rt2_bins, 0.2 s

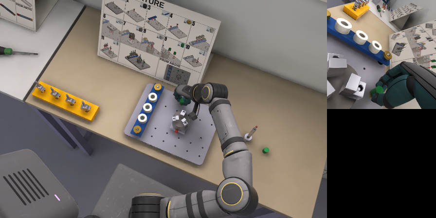R 461 78 43, -6 -1 -100, 33 94 -3, 11, tips 11 28 104, 16 53 105, 4 52 104. Base. Camera 9 -63 1126, 34 16 -93, 44 -90 1

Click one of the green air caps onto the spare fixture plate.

0 128 128 126 128 128 128 255 128 128 128 128 128 128 128 128 128 128 128 128
